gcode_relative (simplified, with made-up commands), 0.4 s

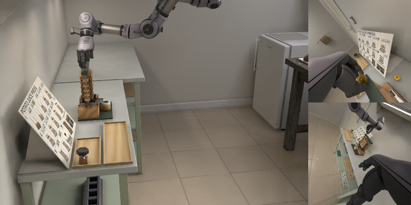R 347 -302 329, 0 0 -100, 38 93 0, 96, tips 15 -10 124, 26 103 125, 5 104 125, -11 40 66, -27 37 59. L 539 396 290, 0 -1 -100, 22 -98 1, 20, tips 14 -25 124, 22 -61 125, 5 -60 123, -11 -40 60, -27 -37 55. Base. Camera -217 1913 757, 24 -90 -37, -97 -25 -2

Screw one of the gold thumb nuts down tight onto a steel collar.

T2 G91 G1 X0.6 Y-0.2 Z0.0 A0.2 B0.0 C-45.7 S5.4
T2 M100 (thumb) 0.0 8.8 4.3
T2 M100 (index) 0.0 -4.7 2.0
T2 M100 (middle) 0.0 -3.6 2.2
T2 M100 (ring) -0.1 -1.0 -3.3
T2 M100 (little) -0.1 -1.3 -2.7
